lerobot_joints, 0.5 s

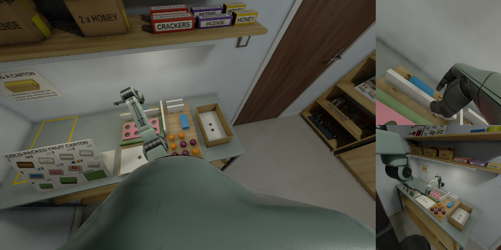R joints -19 37 71 -11 -73 18, 779 216 156, -1 -1 -100, 100 1 -1, 18, tips 19 30 149, 20 82 150, 8 52 89, -13 48 79. Torso joints 684. Base. Head -12 57. Camera 99 -13 871, 53 -11 -84, -20 -98 0
{"j1.pos": -18.8, "j2.pos": 36.8, "j3.pos": 71.3, "j4.pos": -11.5, "j5.pos": -73.2, "j6.pos": 17.7, "grip.pos": 15, "thumb_x.pos": 19.2, "thumb_y.pos": 30.2, "thumb_z.pos": 148.6, "index_x.pos": 20.4, "index_y.pos": 81.9, "index_z.pos": 149.6, "middle_x.pos": 8.0, "middle_y.pos": 52.4, "middle_z.pos": 89.4, "ring_x.pos": -13.4, "ring_y.pos": 48.3, "ring_z.pos": 79.3, "t1.pos": 684.2, "forward.pos": 0.0, "left.pos": 0.0, "turn_left.pos": 0.0, "pan.pos": -11.6, "tilt.pos": 57.3}

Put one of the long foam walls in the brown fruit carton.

{"j1.pos": -20.4, "j2.pos": 39.5, "j3.pos": 65.8, "j4.pos": -12.6, "j5.pos": -70.3, "j6.pos": 20.0, "grip.pos": 16, "thumb_x.pos": 19.2, "thumb_y.pos": 30.2, "thumb_z.pos": 149.1, "index_x.pos": 20.2, "index_y.pos": 82.2, "index_z.pos": 149.6, "middle_x.pos": 7.8, "middle_y.pos": 52.5, "middle_z.pos": 89.7, "ring_x.pos": -13.4, "ring_y.pos": 48.3, "ring_z.pos": 79.4, "t1.pos": 684.2, "forward.pos": 0.2, "left.pos": 0.0, "turn_left.pos": 0.0, "pan.pos": -11.7, "tilt.pos": 57.2}
